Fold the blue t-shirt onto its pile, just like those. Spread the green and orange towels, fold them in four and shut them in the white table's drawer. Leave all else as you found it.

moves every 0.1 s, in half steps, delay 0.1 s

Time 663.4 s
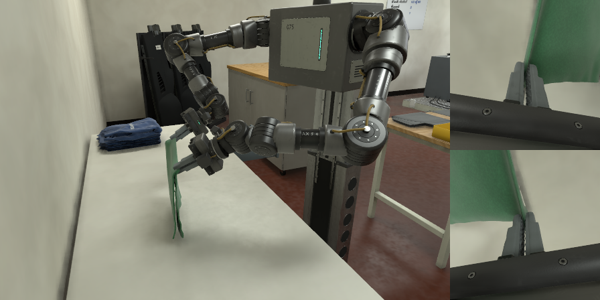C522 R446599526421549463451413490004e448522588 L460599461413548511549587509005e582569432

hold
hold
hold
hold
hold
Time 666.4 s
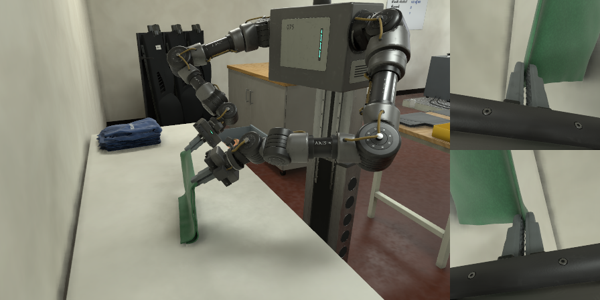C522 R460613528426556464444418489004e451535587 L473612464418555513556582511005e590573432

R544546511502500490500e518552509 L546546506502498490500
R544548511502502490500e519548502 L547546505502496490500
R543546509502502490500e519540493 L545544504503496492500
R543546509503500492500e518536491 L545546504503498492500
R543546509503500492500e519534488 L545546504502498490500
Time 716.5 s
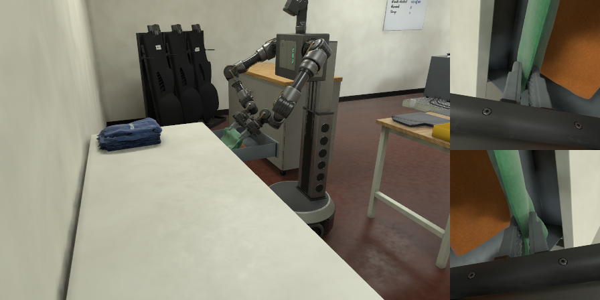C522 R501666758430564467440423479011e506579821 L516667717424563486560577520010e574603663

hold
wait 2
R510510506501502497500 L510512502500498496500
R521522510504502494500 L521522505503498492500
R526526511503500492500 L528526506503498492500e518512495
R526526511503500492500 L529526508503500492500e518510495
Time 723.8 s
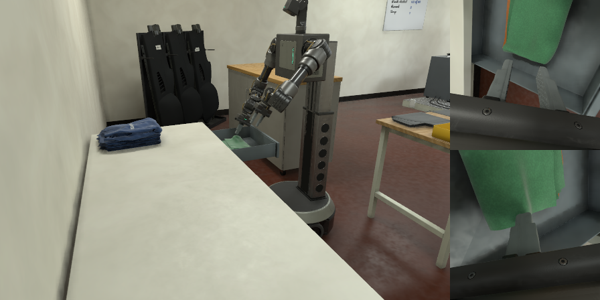C522 R512676769453585476419448472000e555619858 L538646725449586495582550528034e567593658

R492514497
R492514497
R491514496
R489514497
R489514497
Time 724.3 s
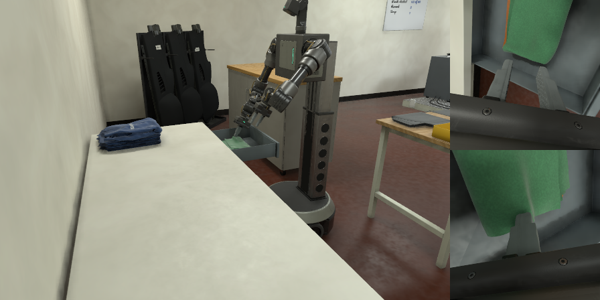C522 R510680768453585476419448472000e555620856 L538646725449586495582550528034e567593658

R490514498
hold
hold
hold
R500492500
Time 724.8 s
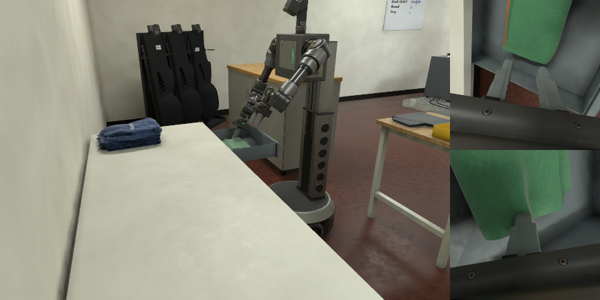C522 R508682768453585476419448472000e555620855 L538646725449586495582550528034e567593658

R500482500501500502500
R499478498
R495480498
R480488492
R466498486
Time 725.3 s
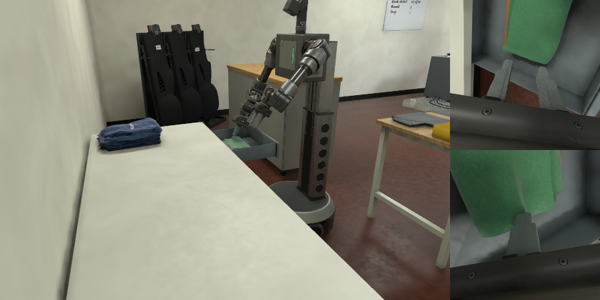C522 R507678768452585476420447472000e554620855 L538646725449586495582550528034e567593658

R458502483
R459504485
R473510491
R487518497
R497522499
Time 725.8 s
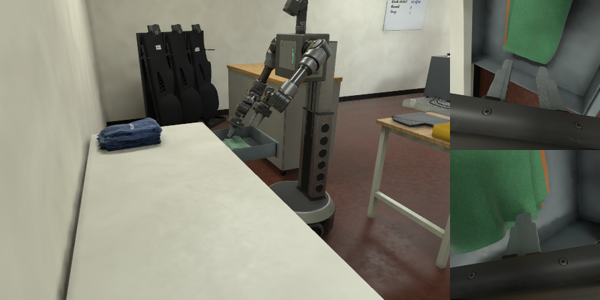C522 R498680764453585476420447472000e553621849 L538646725449586495582550528034e567593658

R497524499
R497524499
R497522499
R496514497
R494506496
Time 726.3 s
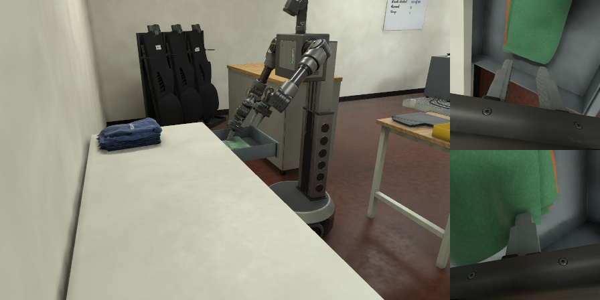C522 R498685764452585476420447472000e552621848 L538646725449586495582550528034e567593658

R491500496
R489500497
R489502497
R489502497
R489502497
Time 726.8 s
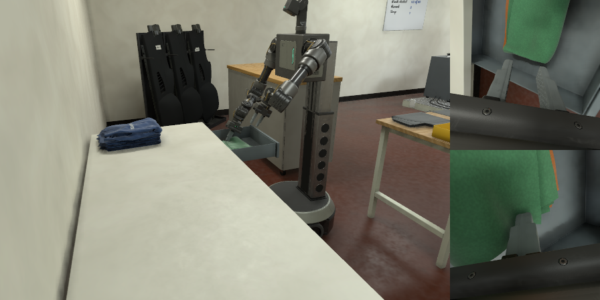C522 R495686763453585476420447472000e552621846 L538646725449586495582550528034e567593658

R489500497
hold
R497502499
hold
hold
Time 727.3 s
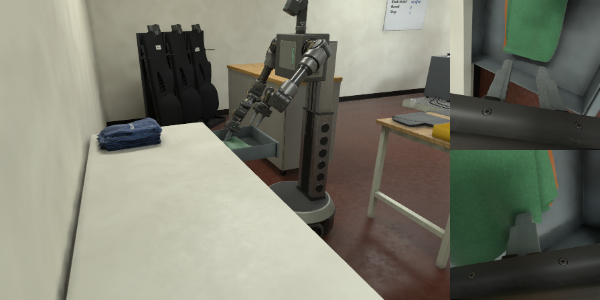C522 R494686762453585476420447472000e551621845 L538646725449586495582550528034e567593658

R500488500501500497500
R501476502502500495514
R503472501502500495508
R503472501502500495500
R502470499502500495500
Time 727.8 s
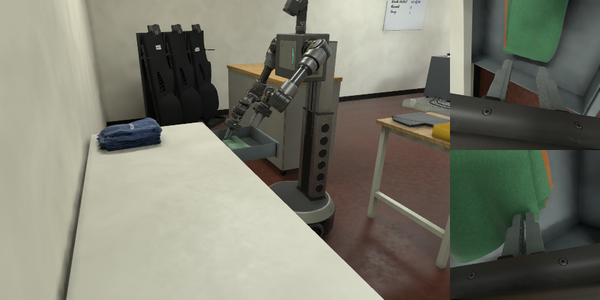C522 R494681763455586477418450472006e552621845 L538646725449586495582550528034e567593658

R504474500503500492514
R509482500504500487500
R512490501507500483525
R512492501508500480500
R514492502510500479518
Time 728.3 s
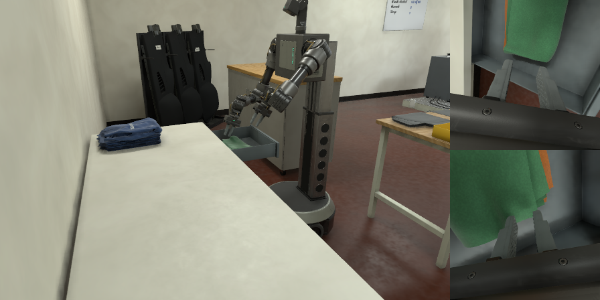C522 R496676763465592480413460470030e557624838 L538646725449586495582550528034e567593658

R514492502510500479500
R514492502510500479510
R514492502510500479500
R516492501510500479500
hold
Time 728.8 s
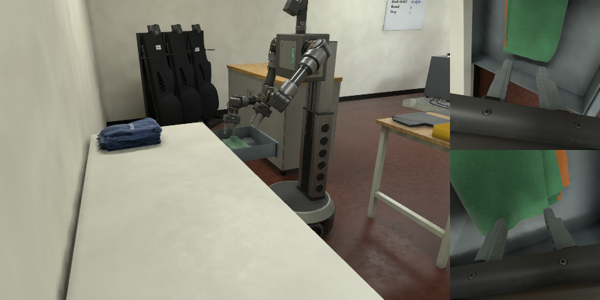C522 R500674764483598488408480467051e565627817 L538646725449586495582550528034e567593658

R504498500
R501498502502502499511e506502504
R504496503504502494500e512498487
R509494500506500486500
R511496499507500487500e504496473
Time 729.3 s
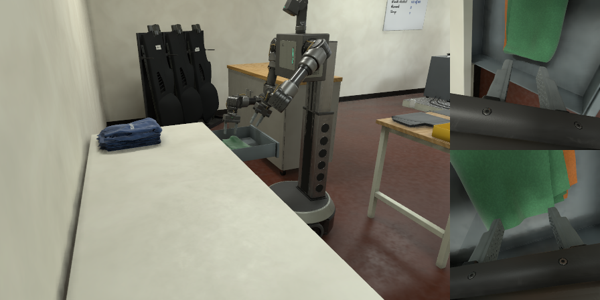C522 R502673764490599491406487467062e568626811 L538646725449586495582550528034e567593658

R504496498504500494500e505500497
Re506504512
R501500502
Re505504513
R502498499502500499510
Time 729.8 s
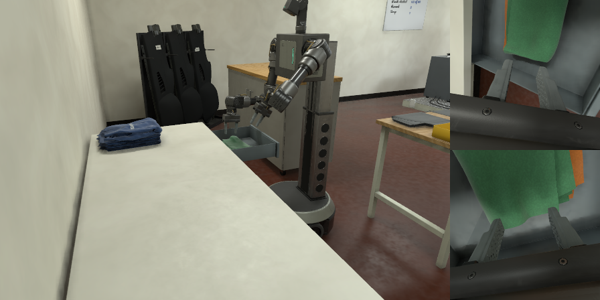C522 R502673764494600493406492467062e569626809 L538646725449586495582550528034e567593658

R507494501504500491500
R510492502506500486500
hold
R503498501e496500502
Re498502505
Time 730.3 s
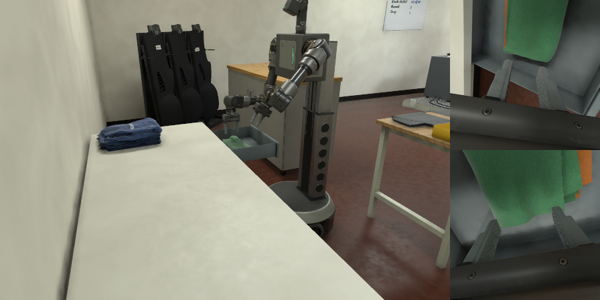C522 R504672764501600496406500467072e568625807 L538646725449586495582550528034e567593658

hold
hold
hold
R495516498
R492530497500500500494
R489534497
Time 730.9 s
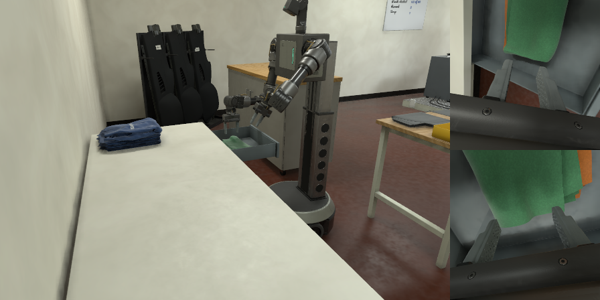C522 R504672764501600496406500467072e568625808 L538646725449586495582550528034e567593658

R489532497
R494528496500500500505
R499524498
R500520500
R501520502
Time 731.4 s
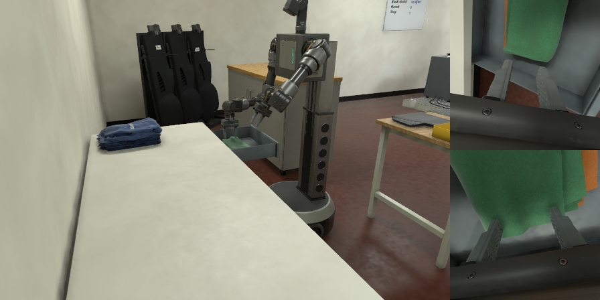C522 R502681763501600497406500467066e565625809 L538646725449586495582550528034e567593658

R498518501
R498520501
R500520500
R502520499
R500514500
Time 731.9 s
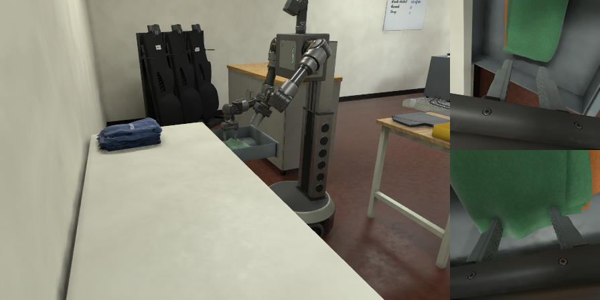C522 R502686763501600497406500467066e564625810 L538646725449586495582550528034e567593658

R501508502500500500507
hold
hold
hold
hold
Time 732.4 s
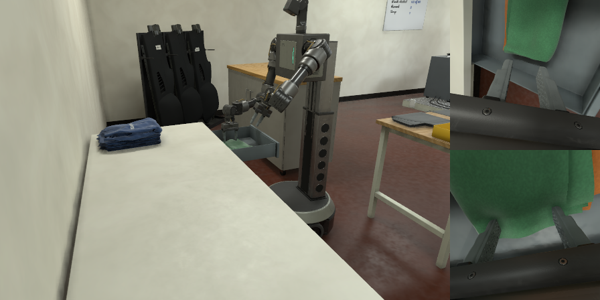C522 R502687763501600496406500467072e564625810 L538646725449586495582550528034e567593658

hold
R502506499499500498507
hold
hold
R500504500
R500504500502500499511
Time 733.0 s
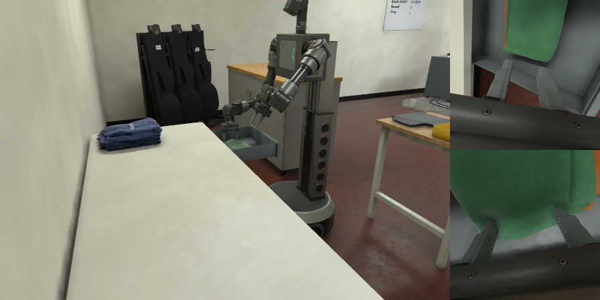C522 R502687763501600496406500467079e564625810 L538646725449586495582550528034e567593658

hold
hold
R501504502500500500500
hold
hold
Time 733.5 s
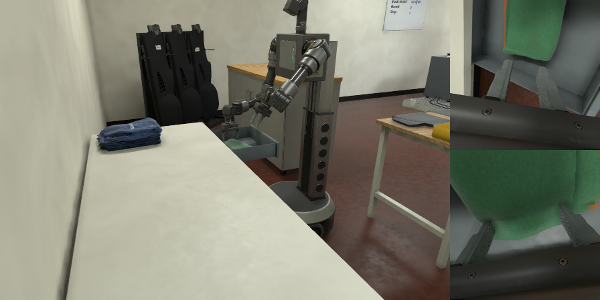C522 R502687763501600496406500467089e564625810 L538646725449586495582550528034e567593658

hold
R500488500
R500472500
R500464500
R500462500
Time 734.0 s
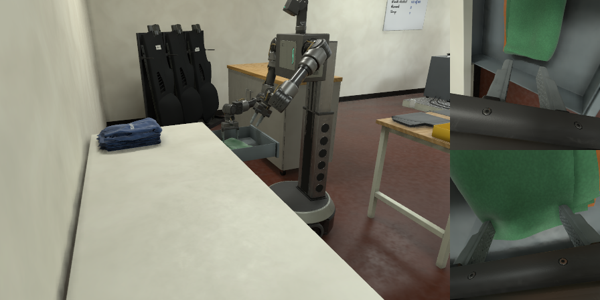C522 R502684763501600496406499467090e564625810 L538646725449586495582550528034e567593658

R500460500
R502460499500500500493
R510456497500500504500
R518450495497500508487
R522448495497500511500
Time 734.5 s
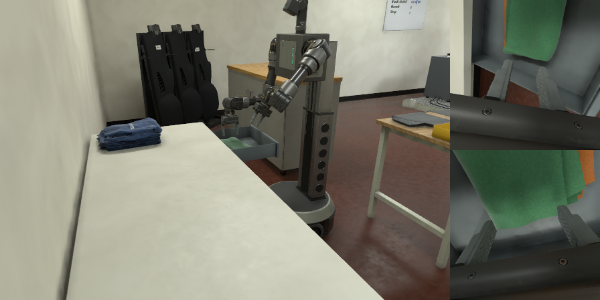C522 R502674763500600496406498467083e567625808 L538646725449586495582550528034e567593658

R523444497495500512493
R524444499495500512500
R522446500497500511500e521506514
R514466502499500507500
hold
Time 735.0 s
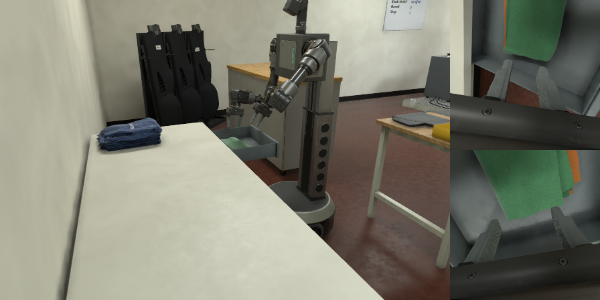C522 R508659762489599492406487467070e574627810 L538646725449586495582550528034e567593658

R500500500
hold
hold
hold
R485516492499498503492
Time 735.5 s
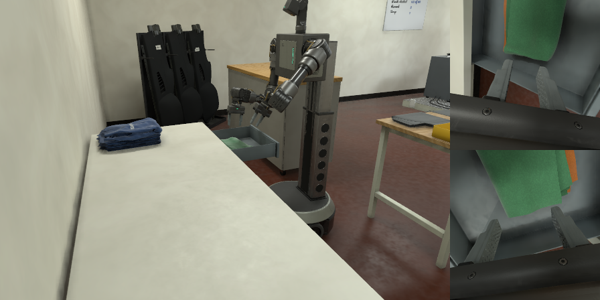C522 R509658763488599492407486467070e574627811 L538646725449586495582550528034e567593658

R468532485498496505484
R460538480496496506500
R460534480495496507491
R463534481496496509500
R463534481497494508492
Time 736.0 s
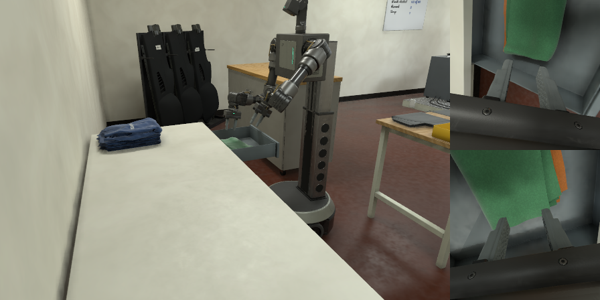C522 R501666758484598489408481465046e569627812 L538646725449586495582550528034e567593658

R464536482497494508500
R461536482497496508492
R464536482496496506500
R467534483496496506500
R478530489
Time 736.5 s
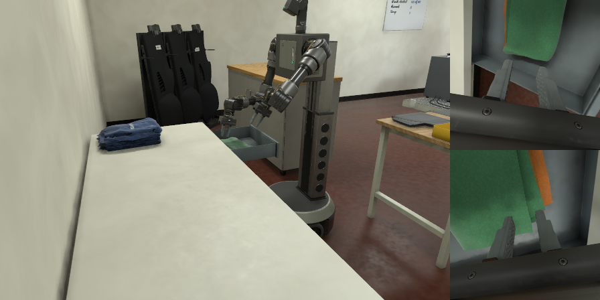C522 R491675753478597486411475461030e561624813 L538646725449586495582550528034e567593658

R491526496
R496524497
R497524499
R496524497
R497524499
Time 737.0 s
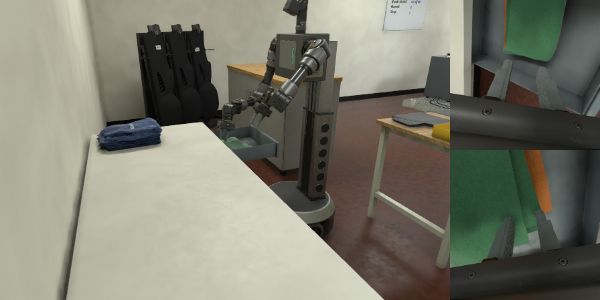C522 R489682752477596486412473461030e557623813 L538646725449586495582550528034e567593658

R497524499
R497524499501500497500
R497518499
hold
hold
